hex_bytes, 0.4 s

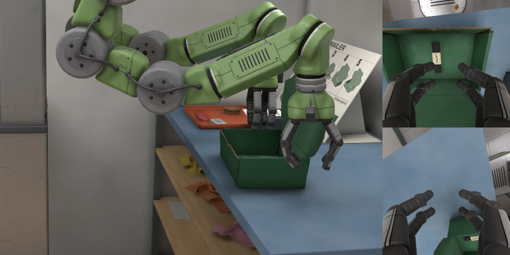R 267 406 1245, 10 99 3, -98 10 16, 45, tips 18 -30 147, 18 31 146, -18 31 146, -18 -30 147. L 193 411 1548, 1 100 0, -9 0 100, 40, tips 18 28 147, 18 -28 147, -18 -28 146, -18 28 147. Base. Camera 531, 1 27 96, 100 -5 0

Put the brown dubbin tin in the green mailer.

7F68067FB800800800A57800800800800800800800800800800800800840C907AF8007F6A0FAD7800800800800800800800800800800800800800800800
